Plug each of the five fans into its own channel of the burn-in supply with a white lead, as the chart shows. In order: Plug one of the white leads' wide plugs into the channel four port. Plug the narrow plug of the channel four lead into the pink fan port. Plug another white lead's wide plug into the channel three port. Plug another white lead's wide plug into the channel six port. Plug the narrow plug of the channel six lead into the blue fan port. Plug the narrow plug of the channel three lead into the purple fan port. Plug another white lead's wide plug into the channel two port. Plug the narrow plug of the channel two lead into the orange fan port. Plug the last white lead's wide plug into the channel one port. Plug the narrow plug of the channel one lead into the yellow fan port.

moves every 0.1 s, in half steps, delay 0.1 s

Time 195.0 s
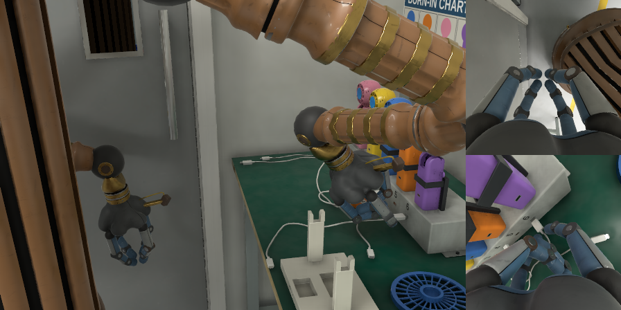C523 R581640485560580509421561488000t500534614i515500678m499491639r485500678e583550391 L432683519513599509582494443015t500518679i518500678m500482679r483500678e328574494

Rt500500505i494500499r506500499
Rt500499504r506500499
Ri498500501r504500500
R500500498t500500505r506500499
Rt500500506r506501499
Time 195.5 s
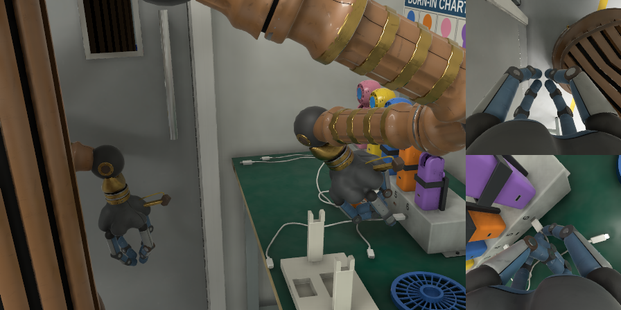C523 R581640485560580509421561488000t500534614i512500679m499491639r489500679e583550391 L432683519513599509582494443015t500518679i518500678m500482679r483500678e328574494

hold
Rt500500507r506500498
Rr505499497
Rr503498497
Rt500500505r499497499
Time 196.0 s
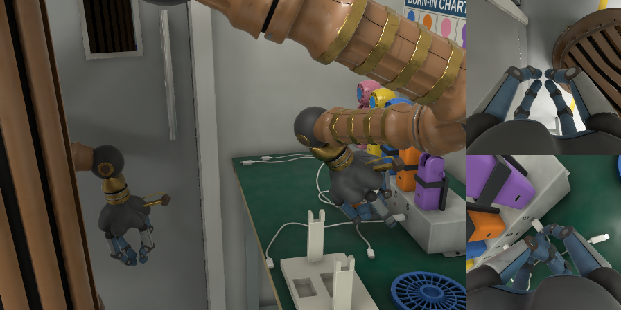C523 R581640485560580509421561488000t500534615i513501680m499492640r491501680e583550391 L432683519513599509582494443015t500518679i518500678m500482679r483500678e328574494

R504496500t500499504r497496500
R506496499r498496500
R508496499t500500505r499497499
R508496499t500500506i497498498r501497499
R510496499t500500507i496497497r503497499
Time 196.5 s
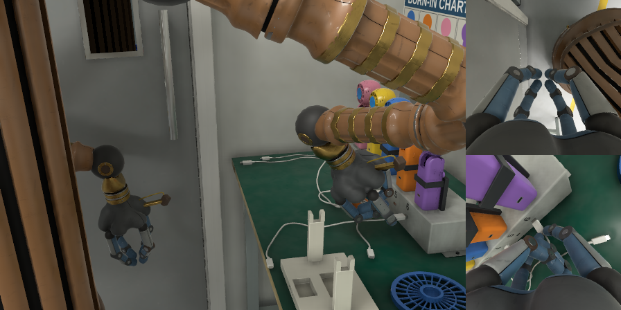C523 R582639485560580509421560488000t500534614i511501680m499491639r488500679e583549391 L432683519513599509582494443015t500518679i518500678m500482679r483500678e328574494

R512498501t500500507i495495497r506497499
R512500501i495494497r506496499
R514500499500500498500i494492497
R516500498t500500505i493491497r506493498
R516500500
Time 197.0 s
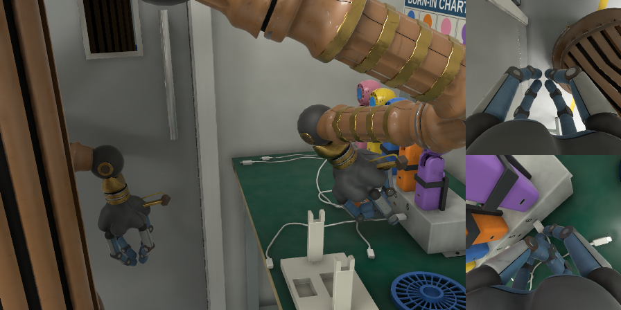C523 R583639486560580509421560488000t500534615i511502679m499492640r490502679e583549391 L432683519513599509582494443015t500518679i518500678m500482679r483500678e328574494

hold
R512498499
hold
hold
R508498497
R502498498
